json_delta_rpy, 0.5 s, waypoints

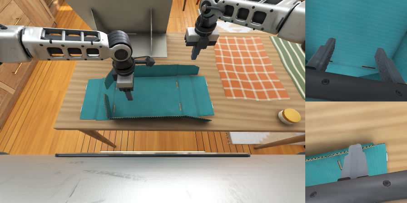R 545 -182 93, -1 0 -100, 4 -100 0, 0. L 391 90 63, -3 0 -100, -100 -3 3, 69. Base. Head 0 63. Camera 103 0 523, 45 0 -89, 0 -100 0

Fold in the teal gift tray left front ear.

{"right": {"position": {"x": 5.4, "y": -2.0, "z": -44.6}, "rotation": {"roll": -0.2, "pitch": 0.1, "yaw": -0.1}}, "left": {"position": {"x": 1.1, "y": -4.2, "z": -41.8}, "rotation": {"roll": -0.1, "pitch": -0.3, "yaw": 0.0}}, "head": {"pan": 0.1, "tilt": -0.1}}
